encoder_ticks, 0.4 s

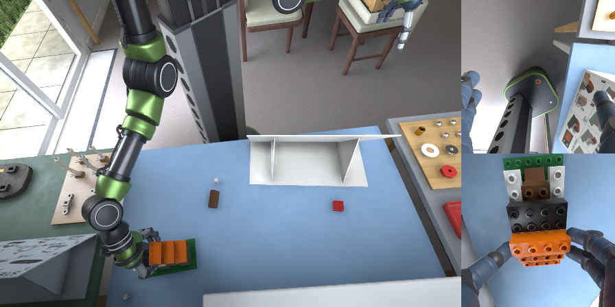R joints 58 4 71 34 -49 137, 362 -545 120, 5 15 -99, -89 46 2, 57, tips 0 -35 145, 12 40 146, -12 39 146. L joints 54 -7 119 42 -107 105, 327 443 328, 0 0 -100, 82 -58 0, 126, tips 0 75 145, 12 -74 147, -12 -74 147. Torso joints 831. Base. Camera 634 -374 863, -46 24 -86, 60 79 -10
2704,2096,2860,2433,1489,3602,57,0,-35,145,12,40,146,-12,39,146,2664,1968,3407,2528,835,3247,126,0,75,145,12,-74,147,-12,-74,147,831,0,0,2048

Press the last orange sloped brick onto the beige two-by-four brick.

2700,2109,2812,2447,1518,3581,42,0,-6,135,12,18,143,-12,12,141,2660,1968,3410,2527,836,3251,126,0,75,145,12,-74,147,-12,-74,147,830,0,0,2048
